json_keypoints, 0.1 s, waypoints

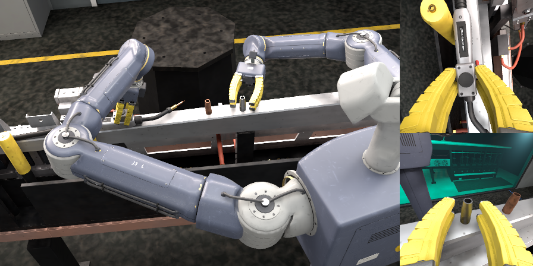R 521 76 1100, -79 57 -22, 59 81 -3, 44. L 610 451 1102, 8 34 -94, 97 -26 -1, 31. Camera -341 451 2008, 65 -17 -74, -32 -95 -6
{"right": {"points": [616.7, 8.4, 1126.2, 502.5, 50.2, 1100.8, 540.1, 102.3, 1098.7]}, "left": {"points": [600.3, 410.5, 1214.9, 635.1, 444.4, 1102.2, 585.6, 457.6, 1102.5]}}

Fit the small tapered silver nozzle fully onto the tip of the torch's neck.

{"right": {"points": [617.0, 8.7, 1126.4, 514.5, 66.6, 1100.3, 528.8, 86.5, 1099.5]}, "left": {"points": [600.7, 411.6, 1213.8, 621.9, 448.9, 1101.1, 599.2, 454.7, 1101.3]}}
